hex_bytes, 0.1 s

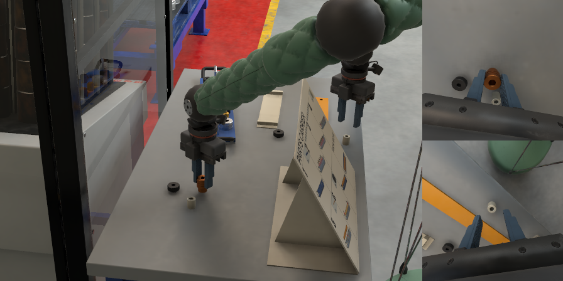R 387 863 1733, 1 100 0, 72 0 -70, 40. L -13 899 1470, 0 100 0, 72 0 -70, 28. Base. Camera 939, 0 47 88, 100 -1 0

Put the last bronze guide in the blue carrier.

7FD7FD802800800800A3881D7F16ED800800800DBC800800800
